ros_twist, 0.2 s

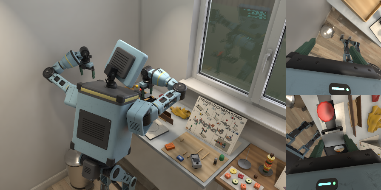R 443 -75 309, 1 -1 -100, 90 -44 1, 65. L 333 421 405, 0 1 -100, 1 -100 -1, 110. Base. Camera -996 -820 1370, 73 40 -55, 48 -88 0

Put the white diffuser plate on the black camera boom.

right_twist: {linear: {x: 0.002, y: 0.002, z: -0.016}, angular: {x: -0.01, y: 0.01, z: -0.05}}
right_gripper: {position: 0.055}
left_twist: {linear: {x: 0.000, y: 0.000, z: 0.000}, angular: {x: 0.00, y: 0.00, z: 0.00}}
left_gripper: {position: 0.110}
cmd_vel: {linear: {x: 0.000, y: 0.000}, angular: {z: 0.00}}
